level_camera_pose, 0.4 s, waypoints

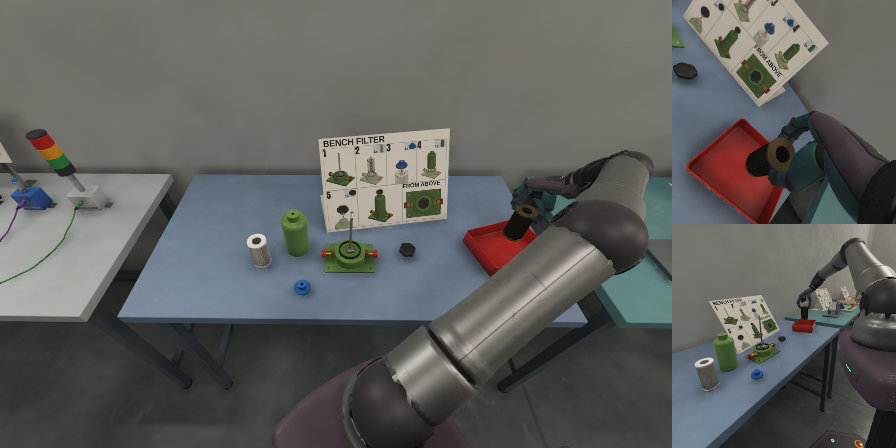R 525 571 581, 1 100 0, -46 1 89, 45, tips 15 15 124, 23 75 126, 6 74 125, -10 43 56, -22 42 51. Base. Camera 743, 0 73 68, 100 0 0
R631643395501600500454501589045t500500500i500500500m500500500r500500500l500500500 B500500500

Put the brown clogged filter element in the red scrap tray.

R631659395500600500454501589030t501521496i499489498m500488497
